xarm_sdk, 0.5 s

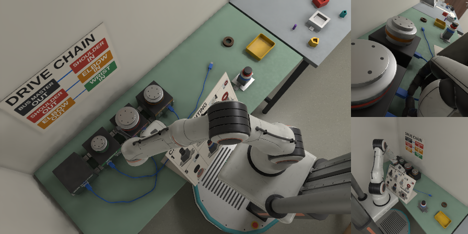R 535 185 28, 22 4 -97, -17 -98 -8, 0, tips 23 56 154, 27 76 157, 9 63 89, -14 60 80, -31 59 72. Base. Camera 233 398 1245, 20 -27 -94, -82 -57 -1
arm.set_servo_cartesian([535.0, 185.1, 28.2, -175.2, -12.1, -11.0])
arm.set_gripper_position(0)
arm.move_thumb(22.9, 55.7, 154.0)
arm.move_index(26.7, 76.4, 156.5)
arm.move_middle(8.8, 63.4, 88.9)
arm.move_ring(-14.4, 60.2, 79.9)
arm.move_little(-31.1, 59.4, 72.2)
base.move(0.0, 0.0, 0.0)

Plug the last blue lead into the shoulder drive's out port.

arm.set_servo_cartesian([540.5, 183.3, 27.9, -175.0, -12.1, -10.6])
arm.move_thumb(26.2, 69.8, 146.5)
arm.move_index(29.2, 61.7, 147.9)
arm.move_middle(8.8, 64.2, 89.1)
arm.move_ring(-14.4, 61.6, 79.2)
arm.move_little(-30.5, 59.3, 72.0)
base.move(0.1, 0.0, 0.0)
